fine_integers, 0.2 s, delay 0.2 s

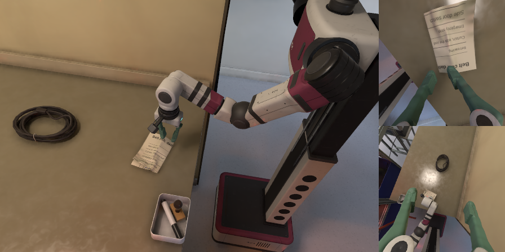R 513 59 638, 50 10 -86, 4 -99 -9, 100. L 474 149 68, 0 0 -100, 98 -17 0, 24. Camera 347 746 812, 6 -66 -75, -99 -16 6
51287,5930,63808,-29362,-240,-7934,10000,47391,14872,6825,24029,20168,21,2434

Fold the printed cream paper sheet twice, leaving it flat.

51285,5899,63804,-29357,-235,-7932,10000,47166,14669,3891,24872,19164,-18,2434
